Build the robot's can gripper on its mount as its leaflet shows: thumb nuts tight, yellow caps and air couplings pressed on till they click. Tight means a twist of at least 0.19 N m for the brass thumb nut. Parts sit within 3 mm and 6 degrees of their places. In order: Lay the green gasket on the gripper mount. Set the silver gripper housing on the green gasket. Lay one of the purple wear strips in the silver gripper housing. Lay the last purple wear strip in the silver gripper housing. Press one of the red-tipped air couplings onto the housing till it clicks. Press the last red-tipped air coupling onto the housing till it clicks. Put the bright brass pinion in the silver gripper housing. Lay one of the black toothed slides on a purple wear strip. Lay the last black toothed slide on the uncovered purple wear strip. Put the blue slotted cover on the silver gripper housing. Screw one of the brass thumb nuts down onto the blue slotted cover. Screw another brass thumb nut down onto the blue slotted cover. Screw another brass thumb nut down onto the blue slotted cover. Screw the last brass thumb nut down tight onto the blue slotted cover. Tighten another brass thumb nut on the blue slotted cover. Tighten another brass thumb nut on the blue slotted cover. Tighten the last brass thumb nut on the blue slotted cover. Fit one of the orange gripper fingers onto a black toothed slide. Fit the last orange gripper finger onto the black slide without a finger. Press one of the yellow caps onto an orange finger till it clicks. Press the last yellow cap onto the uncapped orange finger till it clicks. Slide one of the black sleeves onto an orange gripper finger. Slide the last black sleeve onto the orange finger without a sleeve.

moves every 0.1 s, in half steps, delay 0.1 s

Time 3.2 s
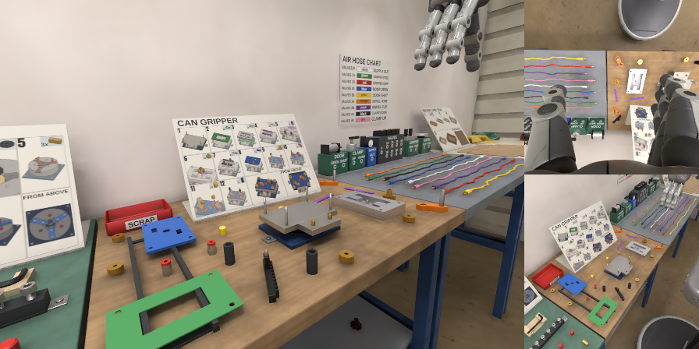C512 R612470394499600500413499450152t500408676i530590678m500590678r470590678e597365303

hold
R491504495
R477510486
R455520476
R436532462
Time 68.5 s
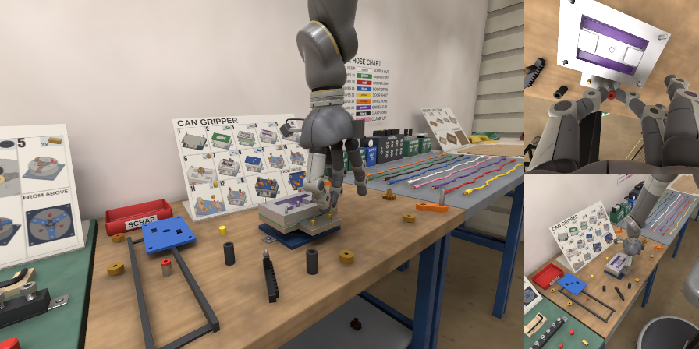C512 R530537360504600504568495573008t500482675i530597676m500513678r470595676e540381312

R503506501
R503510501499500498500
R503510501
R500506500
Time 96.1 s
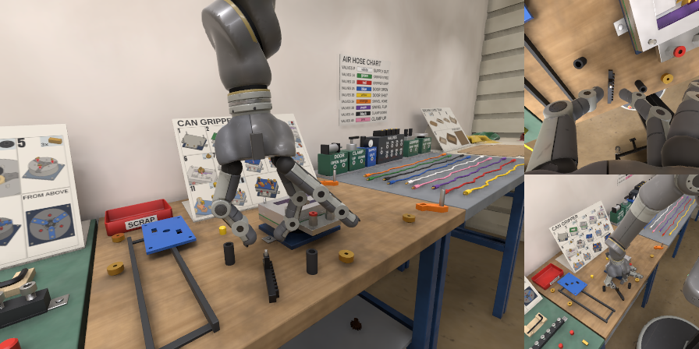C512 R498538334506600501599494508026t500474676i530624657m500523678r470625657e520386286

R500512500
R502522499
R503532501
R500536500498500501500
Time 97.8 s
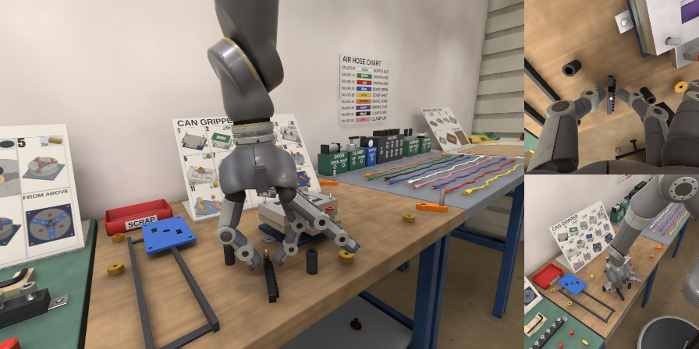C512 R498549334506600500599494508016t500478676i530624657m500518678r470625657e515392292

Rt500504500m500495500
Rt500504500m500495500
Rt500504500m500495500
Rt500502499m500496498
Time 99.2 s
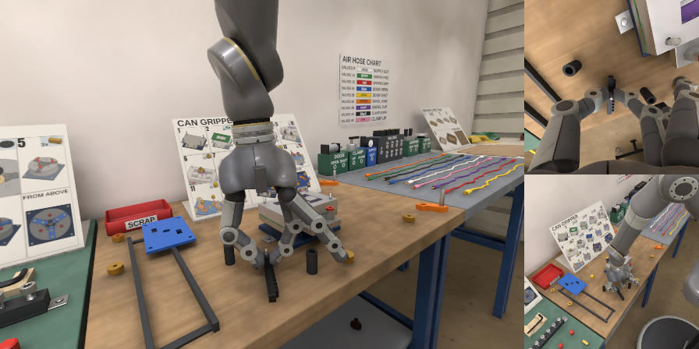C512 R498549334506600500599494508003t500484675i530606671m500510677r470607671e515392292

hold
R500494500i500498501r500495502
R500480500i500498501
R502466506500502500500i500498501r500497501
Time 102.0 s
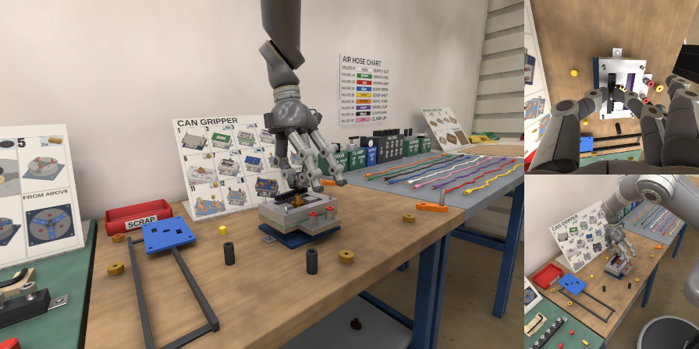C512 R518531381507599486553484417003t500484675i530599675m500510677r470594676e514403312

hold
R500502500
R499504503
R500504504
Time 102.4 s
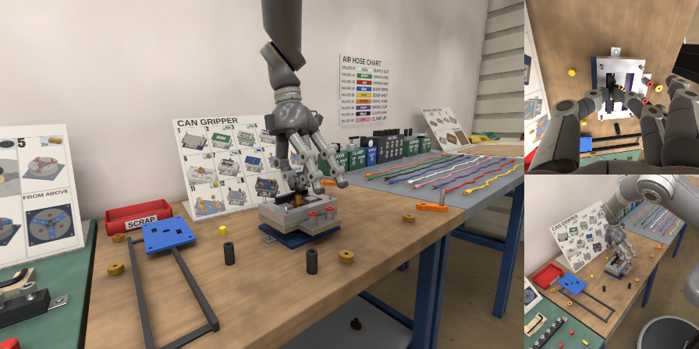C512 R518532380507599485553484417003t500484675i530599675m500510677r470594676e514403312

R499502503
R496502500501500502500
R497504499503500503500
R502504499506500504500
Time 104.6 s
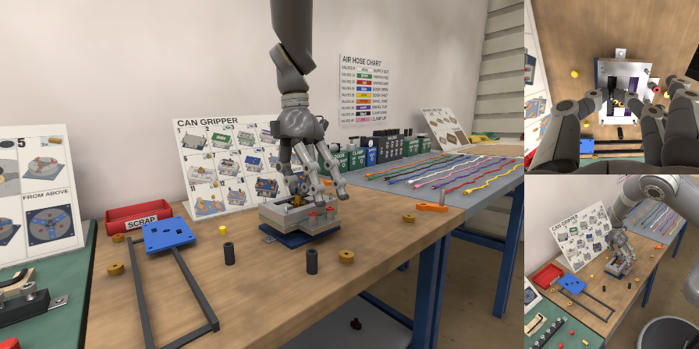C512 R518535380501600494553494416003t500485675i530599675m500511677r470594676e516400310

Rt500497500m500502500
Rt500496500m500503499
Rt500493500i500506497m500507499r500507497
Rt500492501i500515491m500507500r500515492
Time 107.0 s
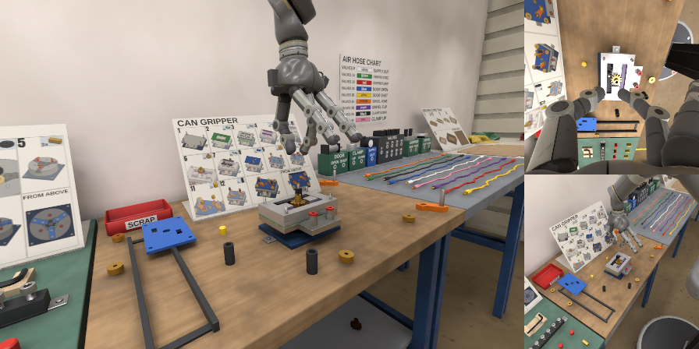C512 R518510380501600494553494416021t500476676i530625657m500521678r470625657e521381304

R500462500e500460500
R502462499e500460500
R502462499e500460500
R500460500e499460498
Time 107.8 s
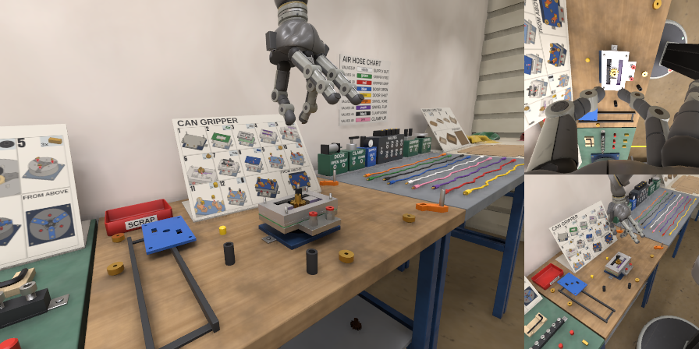C512 R518494380501600494553494416021t500476676i530625657m500521678r470625657e520365305

hold
hold
hold
B501500498
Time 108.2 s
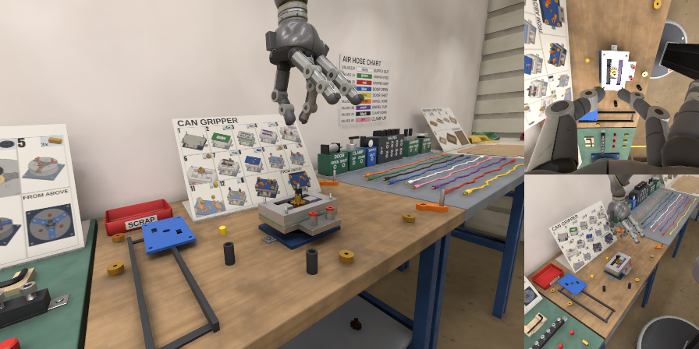C512 R518494380501600494553494416021t500476676i530625657m500521678r470625657e520365305

B503500490
B507500479
R502500504 B512500467
B516499457
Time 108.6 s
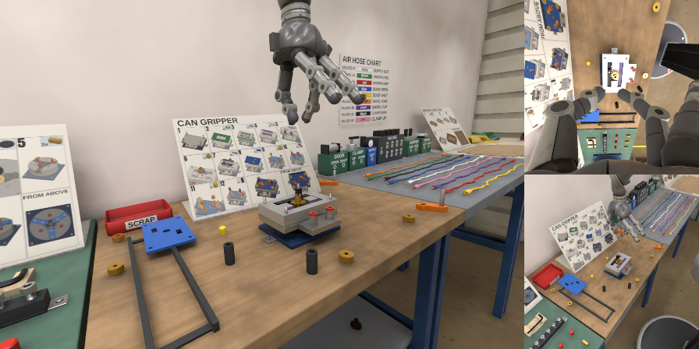C512 R521494383501600494551494414021t500476676i530625657m500521678r470625657e521365309

R502500504 B519499447
R503500501 B522499440
R503500501 B524499434
R503500501 B526498427
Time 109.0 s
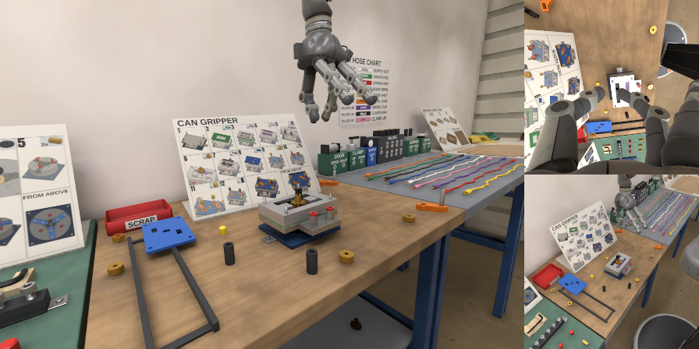C512 R541494403500600494534494406021t500476676i530625657m500521678r470625657e528365332

B527498423
B528498424
B527498425
B526498426
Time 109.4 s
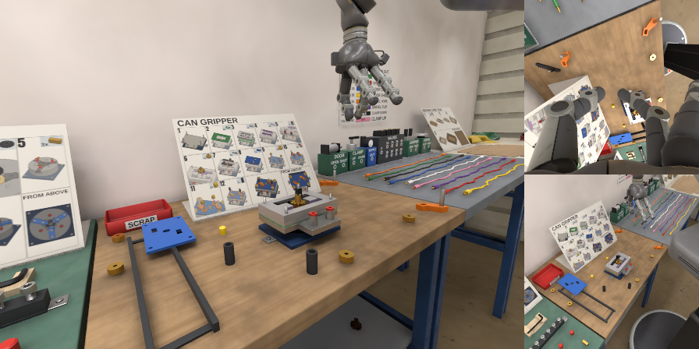C512 R567494420498600494515494401021t500476676i530625657m500521678r470625657e538365351

B525498430
B524498436
B521499443
B517499452
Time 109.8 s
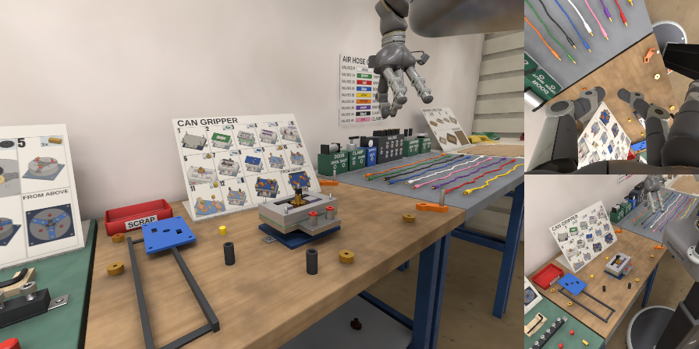C512 R598494432497600494493494400021t500476676i530625657m500521678r470625657e555365370

B514499461
R497498499 B510499472
B506499484
R496500500
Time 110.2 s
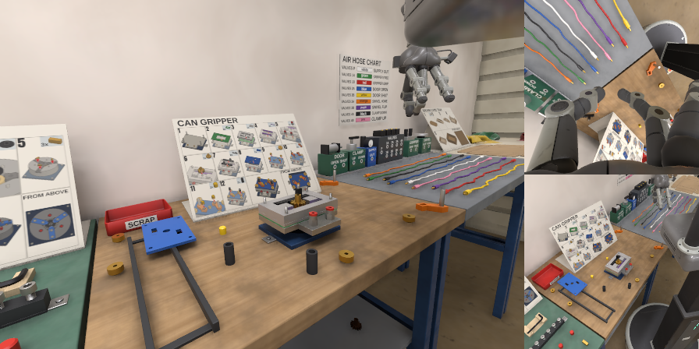C512 R616494436496600494481494402021t500476676i530625657m500521678r470625657e566365380

hold
hold
hold
R492504506501482502500t500498500m500503500
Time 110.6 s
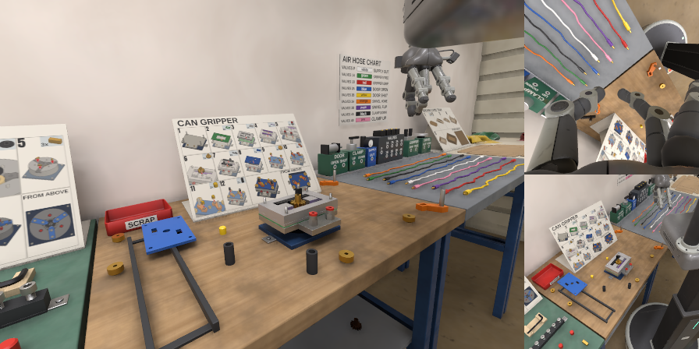C512 R617494436496600495480494402021t500476676i530625657m500521678r470625657e567365381

R478506510501460502500
R465508515500436504500
R454510520500420504500
R453512522501412506500
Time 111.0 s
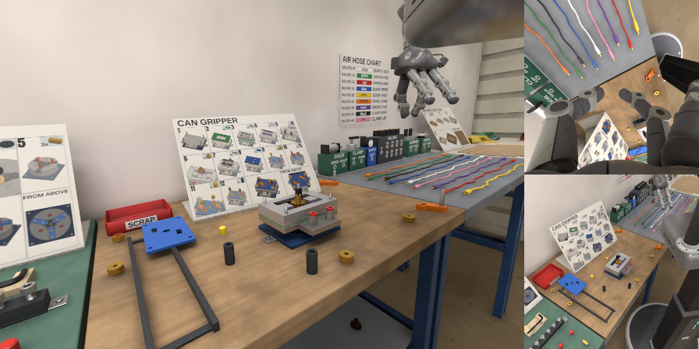C512 R612495438496600493509494401025t500475676i530625657m500523678r470625657e568364380

R450514521501408508500
R451512523501410508500
R451512523501410508500
R451512523501410508500
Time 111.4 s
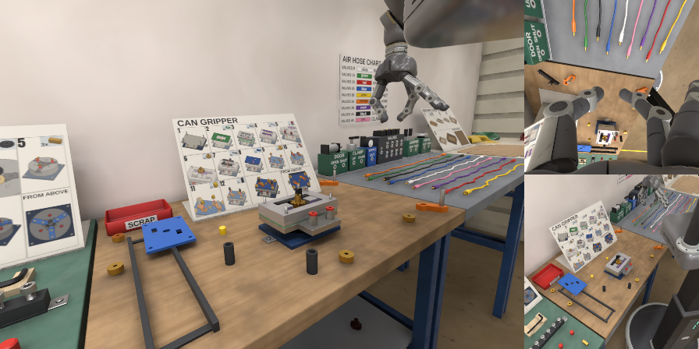C512 R600499443497600491577497436026t500474676i530625657m500524678r470625657e573364382

R451514523502410510500
R450514521502410510500
R449514522502410510500
R449512522502410510500
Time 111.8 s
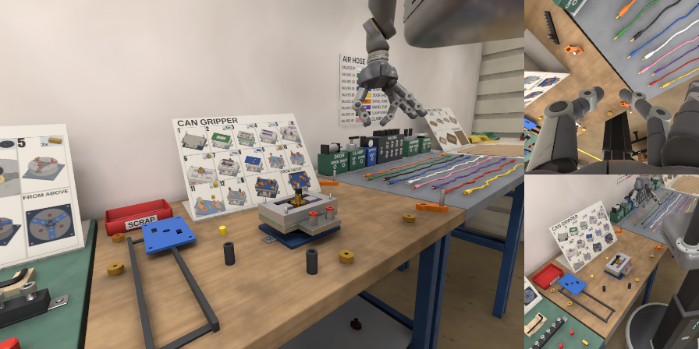C512 R589502448497599489600503501026t500474676i530625657m500524678r470625657e576366384

R450512521502410510500
R450512521505410511500
R452512521505410511500
R453514522503410512500
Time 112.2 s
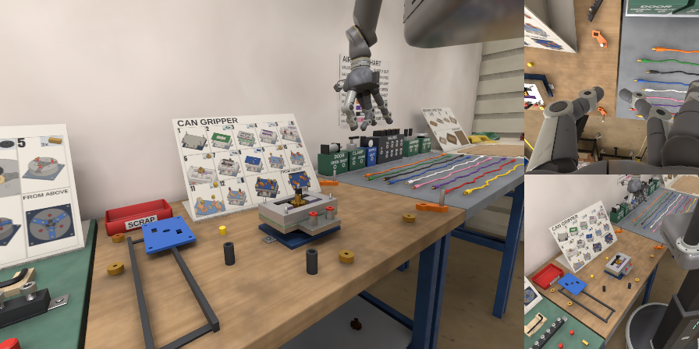C512 R578504452497599489575509565026t500474676i530625657m500524678r470625657e579370387

R451518523503410512500
R454522524503410512500
R456526525503410512500
R455532528503410512500
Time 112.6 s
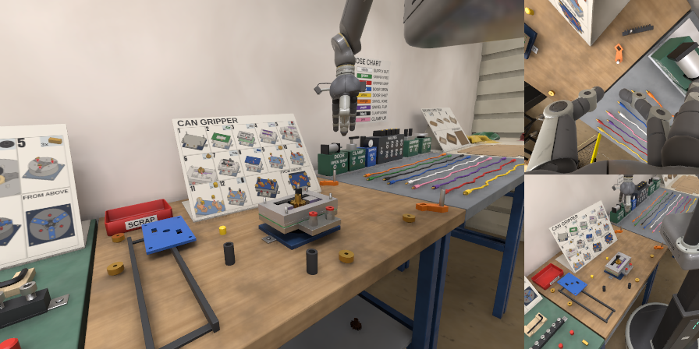C512 R568509457496599488515512598026t500474676i530625657m500524678r470625657e582377393

R454538529503410512500
R457546532504410514500
R460554533502410514500
R461562532502410514500
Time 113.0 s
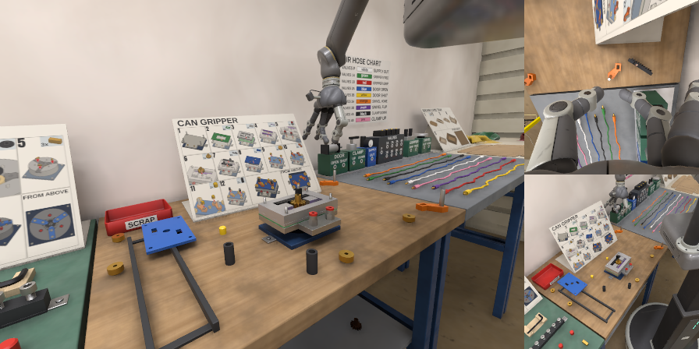C512 R559516463495599487455509589026t500474676i530625657m500524678r470625657e583386398

R461566530503412516500
R460568528503416516500
R463564525504422514500
R469550518505440511500
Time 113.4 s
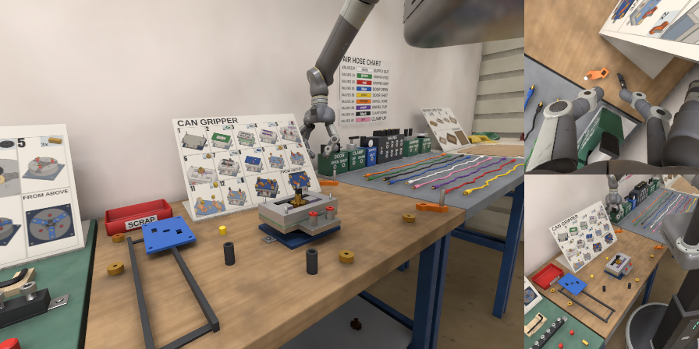C512 R551531470494598484409501540026t500474676i530625657m500524678r470625657e583406406

R479532511503462507500
R491514504502482504500
hold
hold
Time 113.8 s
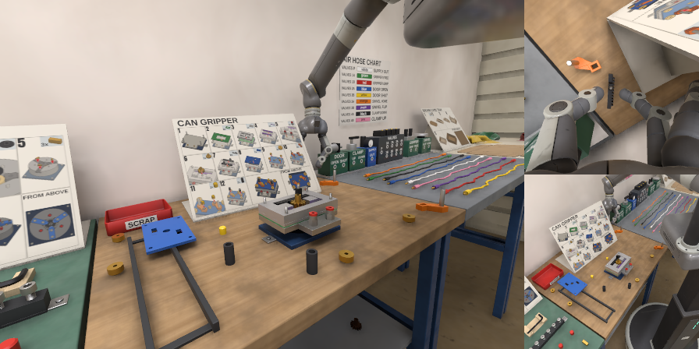C512 R546539473494598483401495509026t500474676i530625657m500524678r470625657e580418407

hold
R500510500
R497524499501502502500
R497536499
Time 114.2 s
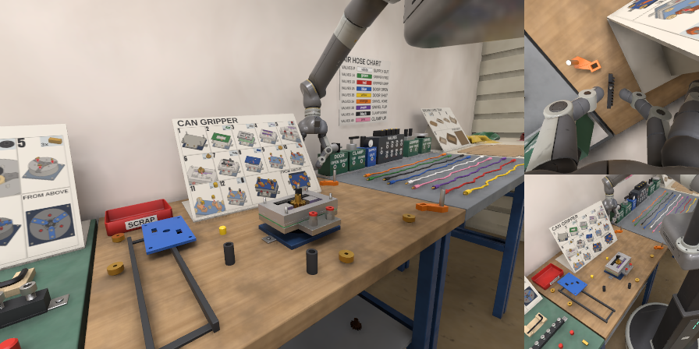C512 R546539473493598483401495509026t500474676i530625657m500524678r470625657e580418408

R500538500502502499500
R500532500
R500522500
R501512502
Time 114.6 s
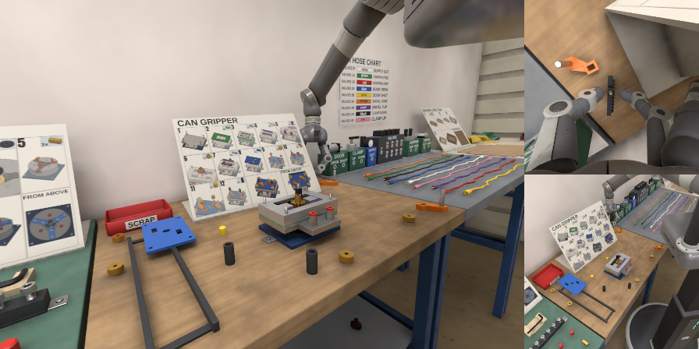C512 R546547473493598484401495510026t500474676i530625657m500524678r470625657e579424408

R502508499
hold
R500500500
hold
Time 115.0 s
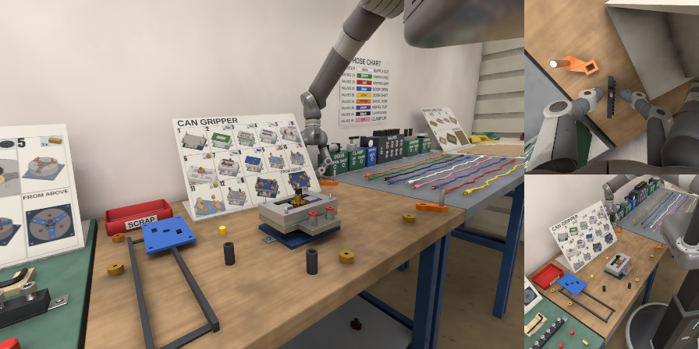C512 R546549473493598484401495510026t500474676i530625657m500524678r470625657e579425408

hold
Rt500504500m500496500
Rt500505500
Rt500505500m500496500
Rt500505500m500496500
Rt500505500m500496500
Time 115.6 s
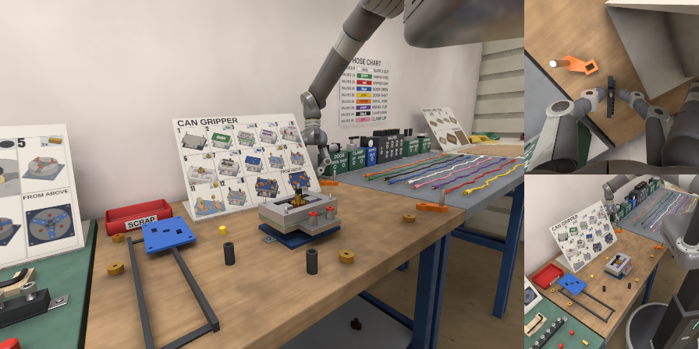C512 R546549473493598484401495510019t500478676i530625657m500520678r470625657e579425408

Rt500505500m500496500
Rt500505500m500495500
Rt500499500m500496500
Rt500499500m500495500
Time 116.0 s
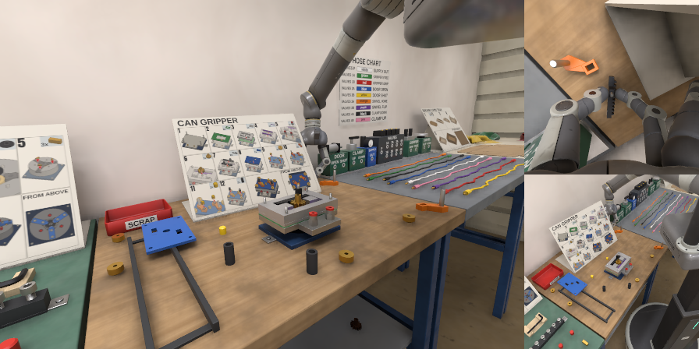C512 R546549473493598484401495510009t500483676i530625657m500515678r470625657e579425408

Rt500503499m500496499
Rt500511496i500496504m500486494r500495505
Rt500518492i500493506m500477488r500493506
Rt500519492i500493506m500474486r500493506
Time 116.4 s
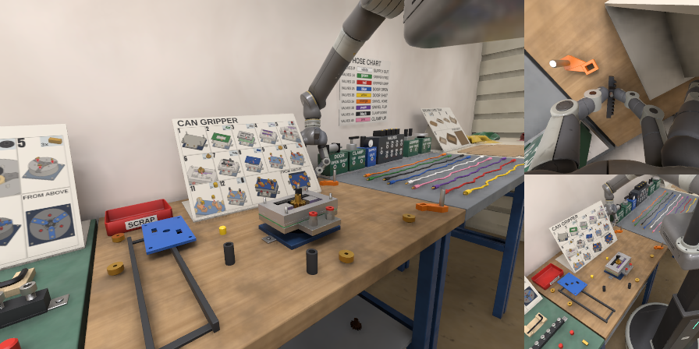C512 R546549473493598484401495510005t500484676i530624658m500512678r470624657e579425408

Rt500518492i500492506m500473486r500492506
Ri500492506r500492506
Ri500492506r500492506
Ri500492505r500492505
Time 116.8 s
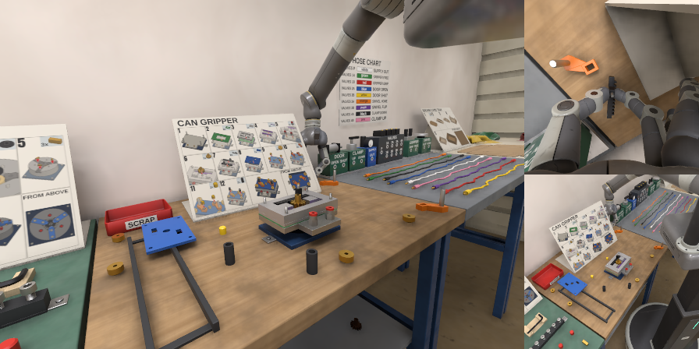C512 R546549473493598484401495510003t500486675i530614665m500512677r470614665e579425408

Ri500492505r500492505
Rr500492505
Ri500493504r500492504
hold
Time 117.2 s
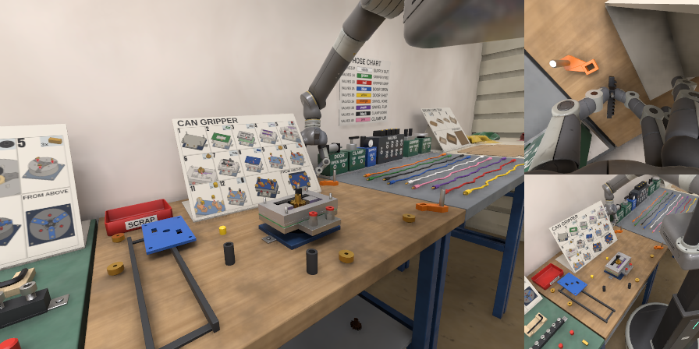C512 R546549473493598484401495510003t500486675i530605671m500512677r470605672e579425408

R501496497
R501484497i500497501r500496502
R504470498500504500500
R520454491500516500500i500498501r500496502
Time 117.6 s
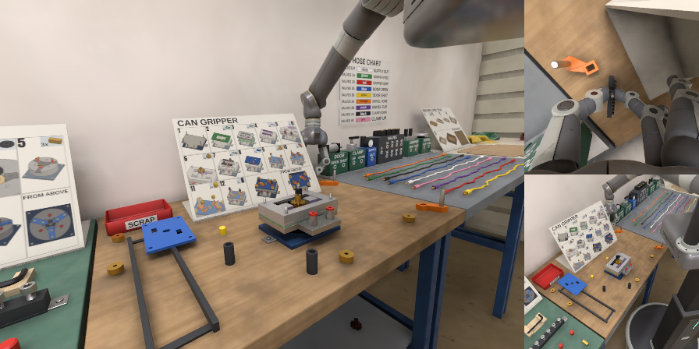C512 R546548473493598484401495510003t500486675i530599675m500512677r470598675e579424408

R539446479500532500500i500496501
R558442462499548498500
R569444444498556496500
R568452431499558498500
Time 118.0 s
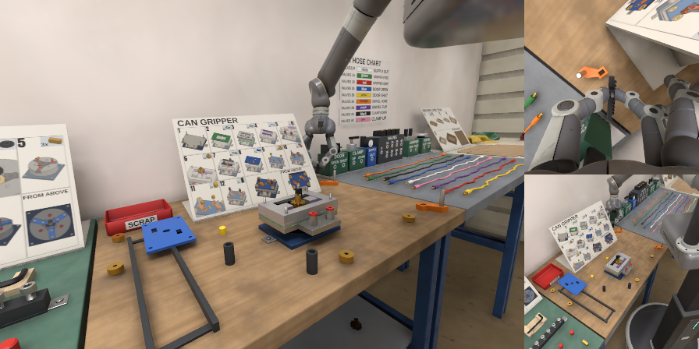C512 R553537468490599486406495533003t500486675i530595676m500512677r470595676e587407406

R561460419499554498500
R554464407497550499500
R540466400498544501500
R520472395499534503500
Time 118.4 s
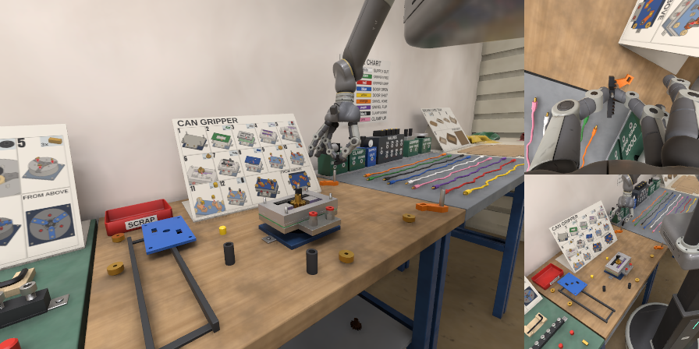C512 R567528451487599492427496568003t500486675i530594676m500512677r470595676e597384397

R501480395499524503500
R475486397501514502500
R456492399501508502500
R440494397501504502500
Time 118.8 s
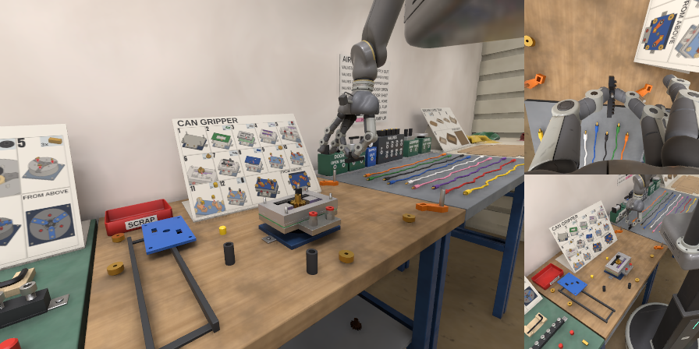C512 R567523428483599496443494582003t500486675i530594676m500512677r470595677e599369387

R434496398501502502500
R430498397503500501500
R427502401503498503500
R425500402503498503500
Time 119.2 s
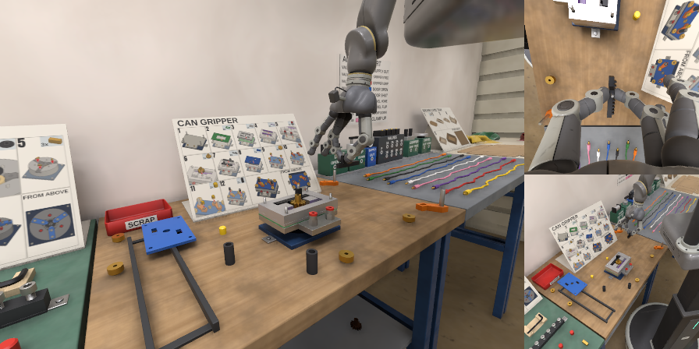C512 R553522406482598499445491583003t500486675i530594676m500512677r470595677e589362382

R425500402503500503500
R425502402504500505500
R426508404
R429512411502500504500
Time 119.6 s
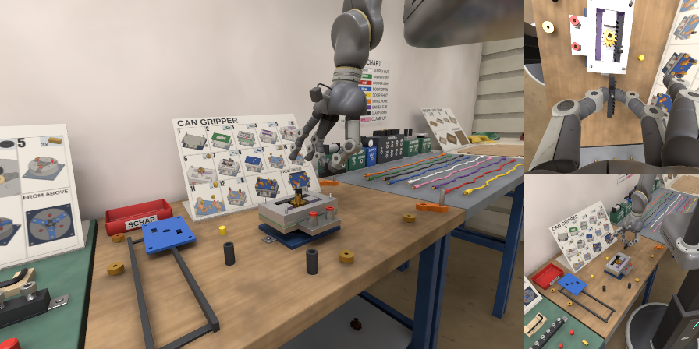C512 R537523384480598502445487582003t500486675i530594676m500512677r470595677e573359377

R432516418504502505500
R444518435
R459518450
R476518474501500502500
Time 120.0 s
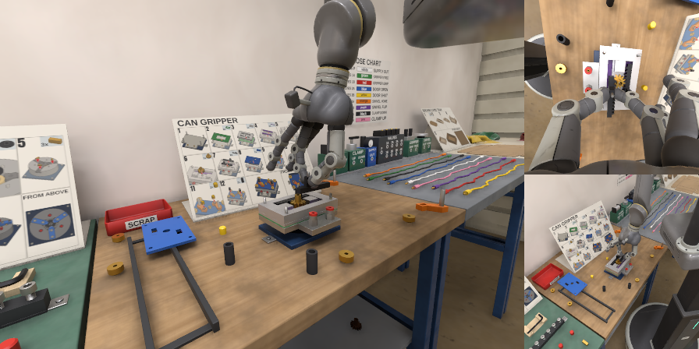C512 R522527367478597504446484583003t500486675i530594676m500512677r470595677e555362373

R489518490
R498512496
hold
hold
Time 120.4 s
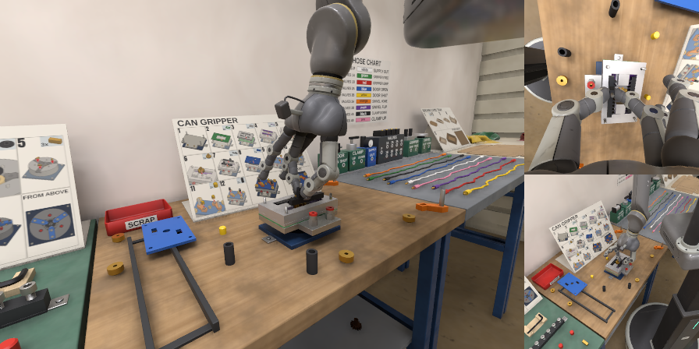C512 R519530363477597505446483583003t500486675i530594676m500512677r470595677e549366373

hold
R497502503
R496504506
R497504508
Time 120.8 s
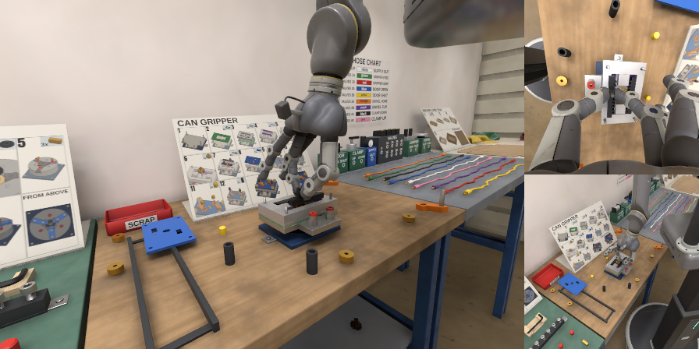C512 R518531363477597505446483583003t500486675i530594676m500512677r470595677e549366374

R497502508502502499500
R497502508
R496502506
R499502503
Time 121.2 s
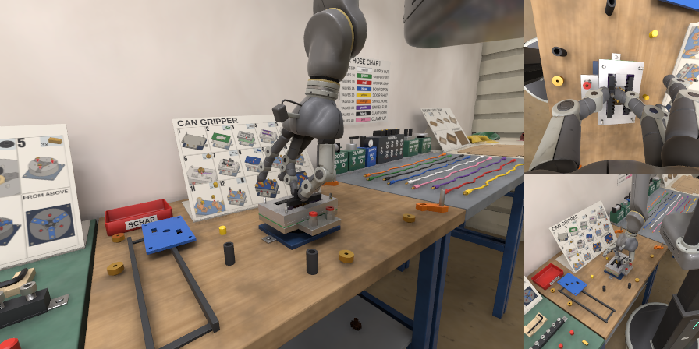C512 R518531365477597506447483583003t500486675i530594676m500512677r470595677e548367374

R504502498
R505502496
R503504497
R504504498499500498500
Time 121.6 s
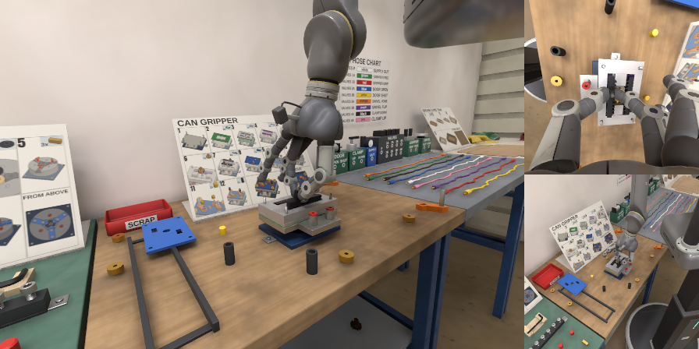C512 R518532365477597506447483583003t500486675i530594676m500512677r470595677e548368374

R504504500497500497500
R501504502495500498500
R499504503494500496500
R496504502494500496500
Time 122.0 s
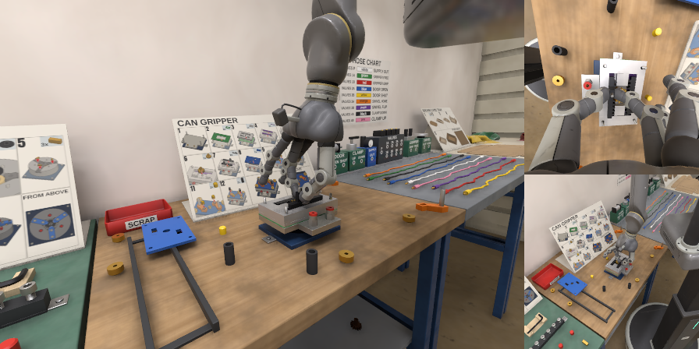C512 R518533365479598504447485583003t500486675i530594676m500512677r470595677e548368375

R494504501494500496500
R494506501
hold
R499506503497500499500
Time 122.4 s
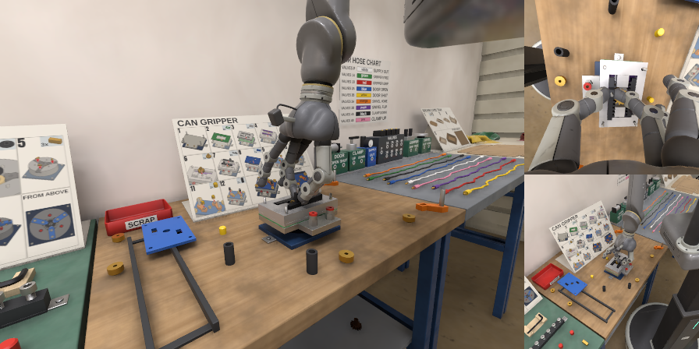C512 R517533365481598500446490584002t500486675i530594676m500512677r470595677e547368374

R502508504
R500500500500500500500 B500500500
R501500502500500500500
R500502500
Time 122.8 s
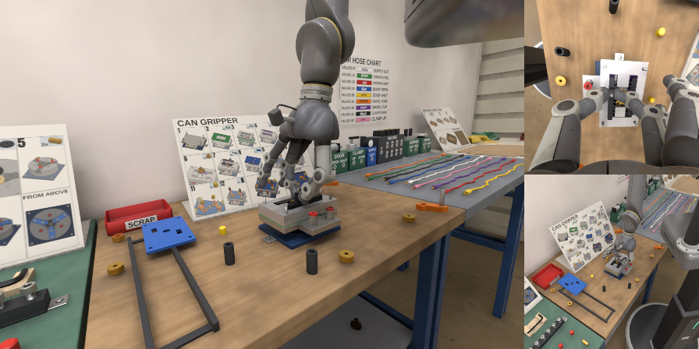C512 R518533365482598499446491584002t500486675i530594676m500512677r470595677e547368374

hold
hold
hold
R501500502
